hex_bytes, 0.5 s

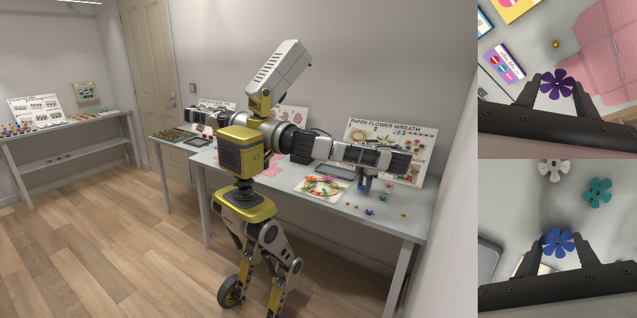R 569 639 1057, 0 100 -1, 8 -1 -100, 52. L -128 589 1634, 0 100 0, 16 0 -99, 52. Base. Camera 672, -2 40 91, 100 4 0

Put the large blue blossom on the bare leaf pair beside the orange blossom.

38A6DE6CE8127FB74E9E48008008008008008009E6800800800
